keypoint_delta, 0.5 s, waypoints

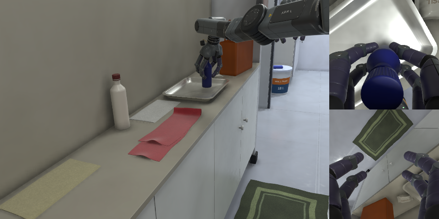R 547 196 1310, 0 100 0, -95 0 -31, 79, tips 22 -49 176, 22 49 176, -22 49 176, -22 -49 176. L 199 382 1487, -15 95 28, 89 0 46, 20, tips 23 18 174, 22 -21 174, -22 -27 176, -22 26 175. Camera 1320, -2 36 93, 100 7 0

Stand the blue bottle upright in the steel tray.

R500500499504499502495499499t500499500i500500500m500500500r500500500 L485510477494503484520504498t498486495i500522491m500528489r500472489
